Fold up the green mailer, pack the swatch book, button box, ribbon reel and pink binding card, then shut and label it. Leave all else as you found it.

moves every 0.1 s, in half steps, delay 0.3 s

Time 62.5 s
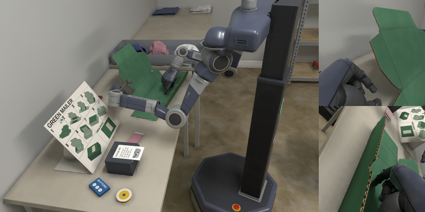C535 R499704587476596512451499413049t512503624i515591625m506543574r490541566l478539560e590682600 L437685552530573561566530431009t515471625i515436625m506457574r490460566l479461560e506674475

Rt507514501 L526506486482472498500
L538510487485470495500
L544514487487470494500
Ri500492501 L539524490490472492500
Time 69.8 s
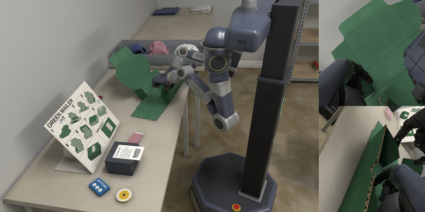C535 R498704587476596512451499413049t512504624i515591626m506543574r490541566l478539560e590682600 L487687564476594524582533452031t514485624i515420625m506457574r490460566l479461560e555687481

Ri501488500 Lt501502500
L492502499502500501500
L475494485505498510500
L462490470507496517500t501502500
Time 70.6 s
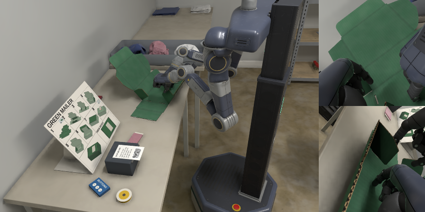C535 R498704587476596512451499413049t512503624i515591625m506543574r490541566l478539560e590682600 L484687561469591527579540454033t516487624i515420625m506457574r490460566l479461560e565685481

Rt508515501 L492504468504498512500
L494504492
hold
hold
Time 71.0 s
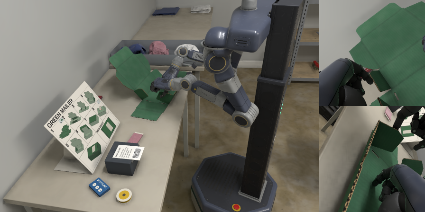C535 R498704587476596512451499413049t512503624i515591625m506543574r490541566l478539560e590682600 L481686550455584531573554459033t515487624i515420625m506457574r490460566l479461560e582678478

hold
R497536503 L492502497
R496512505t508510502i502493502 L475494466499500497500
R494482504t507510502i502494502 L460486436494500492500
R496442501t505505501i501496501 L465492440491502484500
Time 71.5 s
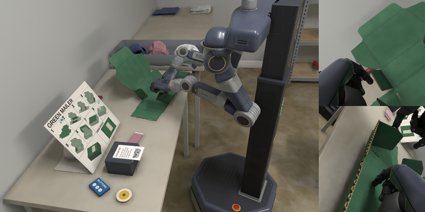C535 R498704587476596512451499413049t512503624i515591625m506543574r490541566l478539560e590682600 L481686549456584531573554459033t515487624i515420625m506457574r490460566l479461560e582678478

R500406500500504500500t499493500i499505500 L476504452488502479500
R508408501498512499500t497488499i499509499 L481512458483502475500
R514426503497522497500t497489499 L477516461480502472500
R513456504496526494500t498494499i499504499 L473520461480502472500
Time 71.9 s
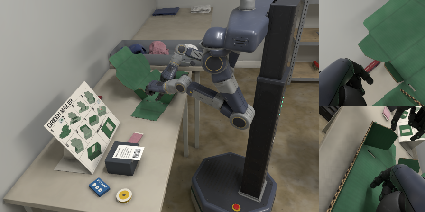C535 R497695588479597513450500413038t519512626i516586627m506543574r490541566l478539560e585680605 L474685538464589527577545456033t515487624i515420625m506457574r490460566l479461560e574682478

R509482503496524494500t499497499 L471522461480502472500
R512492502495526496500 L473518461480502470500
R514492503495528496500 L475516462480502470500
R516492503496532494500 L479518463482502473500
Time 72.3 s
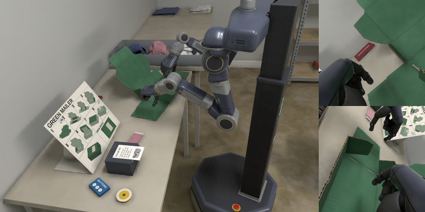C535 R500682588484598513437500423054t515500625i515594626m506543574r490541566l478539560e582678607 L469689529483598514584522449033t515487624i515420625m506457574r490460566l479461560e556687483

R516494503496534494500 L480522466484502478500
R516496503496534494500 L485534476489502484500
R518496504494534494500 L490544486492500491500
R517496506494534494500 L496530494497500497500
